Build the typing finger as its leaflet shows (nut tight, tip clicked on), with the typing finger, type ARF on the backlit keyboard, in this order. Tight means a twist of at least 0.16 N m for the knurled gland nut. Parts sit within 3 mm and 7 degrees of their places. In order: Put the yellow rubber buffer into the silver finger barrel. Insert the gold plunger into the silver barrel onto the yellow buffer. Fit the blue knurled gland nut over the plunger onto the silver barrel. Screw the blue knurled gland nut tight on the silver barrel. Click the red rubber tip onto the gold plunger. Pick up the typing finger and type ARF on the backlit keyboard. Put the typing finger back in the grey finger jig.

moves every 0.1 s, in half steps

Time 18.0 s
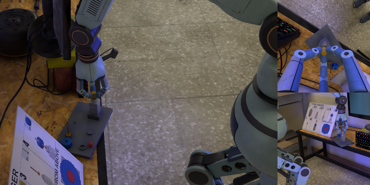C543 R464749517503600507514506401010t500487647i512507646m490506646e501611493

R500508500
R500510500
hold
R500502500
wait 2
Rt500503498i496497498m503498498
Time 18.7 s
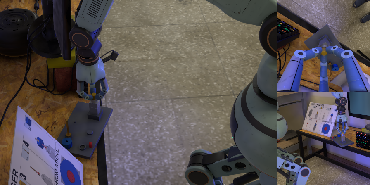C543 R464750517503600507514506401010t500487647i512507646m490506646e500612494

Rt500499500i499500500m501500500
Rt500498500i502501500m498501500
Rt500496500i504502500m497502500
Rt500495500i505503500m494503500
Rm495503500
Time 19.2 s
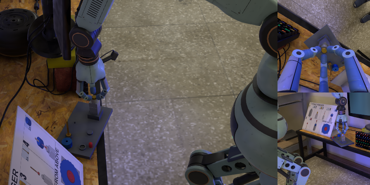C543 R464750517503600507514506401018t500483647i516509647m486508647e500612494

Ri501501500
hold
hold
hold
R499494496498500500500
R494484489
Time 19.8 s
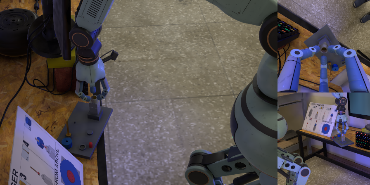C543 R463750516503600506514506401023t500480647i517510647m483510647e500612494

R486482472498498502500
R473490447495496503500
R459496434493494503500
R448498429493494503500
R442498436495496503500
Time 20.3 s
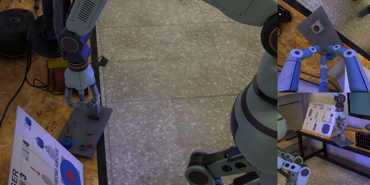C543 R455747502501600502518502402023t500480647i517510647m483510647e498611486

R440500446495498503500
R453508461
R473518482
R489518494
R498510500
